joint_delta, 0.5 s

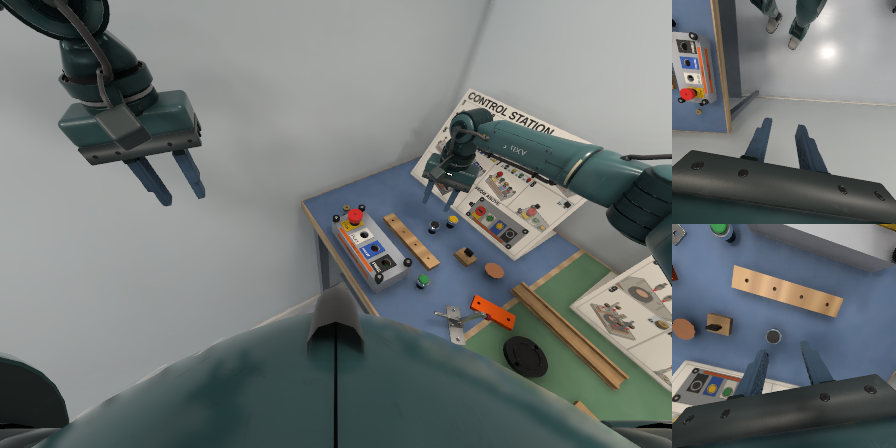R joints 76 36 -86 64 -96 83 -120, 568 -266 966, -4 3 -100, 54 84 0, 46. L joints -28 136 40 121 -54 73 -108, 362 216 1194, 0 0 -100, -34 94 0, 33. Torso joints 506. Base. Head 0 50. Camera 106 0 1429, 64 0 -77, 0 -100 0

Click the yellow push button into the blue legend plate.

R478542498443487456389500 B500500500 E499500
